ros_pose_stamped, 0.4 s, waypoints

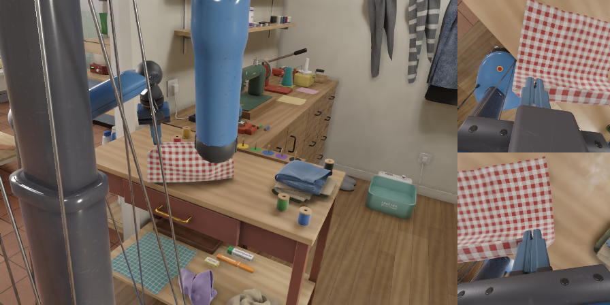R 464 -39 979, 13 12 -99, 67 -74 0, 2. L 325 124 979, 20 5 -98, 63 -77 9, 2. Base. Camera -492 -530 1419, 82 40 -42, 46 -88 7
right_pose: {position: {x: 0.4643, y: -0.0390, z: 0.9787}, orientation: {x: -0.930, y: -0.356, z: -0.080, w: 0.033}}
right_gripper: {position: 0.0021}
left_pose: {position: {x: 0.3254, y: 0.1235, z: 0.9789}, orientation: {x: 0.935, y: 0.339, z: 0.105, w: 0.010}}
left_gripper: {position: 0.0021}
base: {forward: 0.0000, left: 0.0000, turn_left: 0.000}

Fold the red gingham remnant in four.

right_pose: {position: {x: 0.4606, y: -0.0425, z: 0.9777}, orientation: {x: -0.930, y: -0.356, z: -0.079, w: 0.031}}
right_gripper: {position: 0.0031}
left_pose: {position: {x: 0.3212, y: 0.1210, z: 0.9780}, orientation: {x: 0.935, y: 0.339, z: 0.105, w: 0.010}}
left_gripper: {position: 0.0032}
base: {forward: 0.0001, left: 0.0001, turn_left: 0.000}
